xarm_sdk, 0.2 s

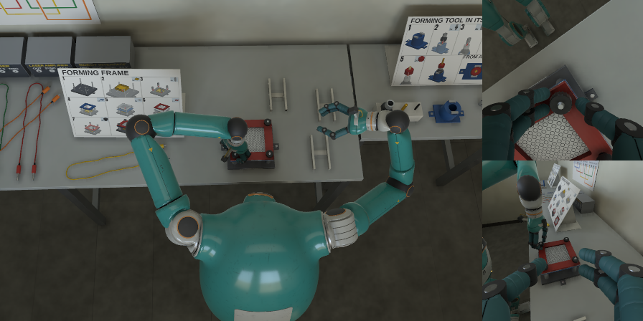R 399 -217 321, 23 86 -45, 97 -24 4, 40, tips 0 -29 146, 12 28 146, -12 28 146. L 369 67 102, 0 0 -100, 59 81 0, 31, tips 0 25 146, 12 -24 147, -12 -24 147. Base. Camera -236 134 1784, 32 -5 -94, -4 -100 4
right.set_servo_cartesian([399.3, -216.6, 321.5, 174.7, -63.0, 81.0])
right.set_gripper_position(272)
right.move_thumb(0.0, -29.4, 145.8)
right.move_index(11.5, 28.3, 146.2)
right.move_middle(-11.5, 27.9, 146.3)
left.set_servo_cartesian([369.3, 66.6, 101.9, -179.8, 0.0, 143.7])
left.set_gripper_position(212)
left.move_thumb(0.0, 24.8, 145.7)
left.move_index(11.5, -23.6, 146.6)
left.move_middle(-11.5, -24.0, 146.9)
base.move(0.0, 0.0, 0.0)

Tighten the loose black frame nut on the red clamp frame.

right.move_thumb(0.0, -29.2, 145.8)
right.move_index(11.5, 27.7, 146.2)
right.move_middle(-11.5, 28.1, 146.3)
left.set_servo_cartesian([369.2, 66.5, 101.4, -179.8, 0.0, 143.6])
left.set_gripper_position(197)
left.move_thumb(0.0, 21.8, 145.7)
left.move_index(11.5, -21.2, 146.6)
left.move_middle(-11.5, -21.0, 146.9)
base.move(0.0, -0.1, 0.0)
